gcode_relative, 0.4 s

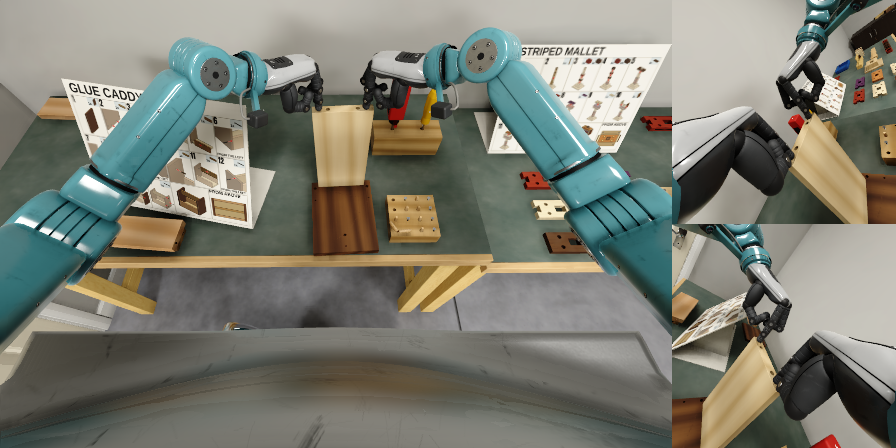R 569 -64 1081, 15 34 -93, 57 74 36, 0, tips 21 44 81, 17 49 125, 6 43 74. L 562 39 1081, 19 -33 -93, -65 67 -37, 0, tips 21 -44 80, 17 -50 125, 6 -44 74. Base. Head 0 62. Camera 91 0 1473, 47 0 -88, 0 -100 0

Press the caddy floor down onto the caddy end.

T1 G91 G1 X0.4 Y3.1 Z0.2
T2 G91 G1 X-0.4 Y2.4 Z-0.8 A0.0 B0.2 C0.0 S0.0
T2 M100 (index) -0.3 0.6 0.1
